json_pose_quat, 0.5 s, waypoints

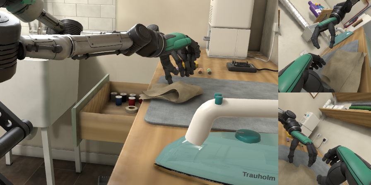R 604 148 286, 38 51 -77, 46 62 63, 42, tips 15 18 124, 21 75 125, 4 75 126, -12 76 121, -27 77 109. L 594 242 220, 32 -44 -84, -47 70 -55, 73, tips 15 -2 124, 21 -91 125, 4 -90 126, -13 -91 122, -27 -91 108. Camera 607 -720 471, -13 94 -31, 99 15 3
{"right": {"position": [0.604, 0.148, 0.286], "rotation": [0.104, 0.296, 0.894, 0.321], "gripper": 0.042, "thumb": [0.015, 0.018, 0.124], "index": [0.021, 0.075, 0.125], "middle": [0.004, 0.075, 0.126], "ring": [-0.012, 0.076, 0.121], "little": [-0.027, 0.077, 0.109]}, "left": {"position": [0.594, 0.242, 0.220], "rotation": [0.091, -0.282, 0.916, -0.270], "gripper": 0.073, "thumb": [0.015, -0.002, 0.124], "index": [0.021, -0.091, 0.125], "middle": [0.004, -0.090, 0.126], "ring": [-0.013, -0.091, 0.122], "little": [-0.027, -0.091, 0.108]}}

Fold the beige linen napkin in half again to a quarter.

{"right": {"ring": [-0.012, 0.075, 0.121]}, "left": {"position": [0.578, 0.249, 0.219], "rotation": [0.090, -0.282, 0.916, -0.270], "gripper": 0.079, "thumb": [0.017, 0.003, 0.123]}}
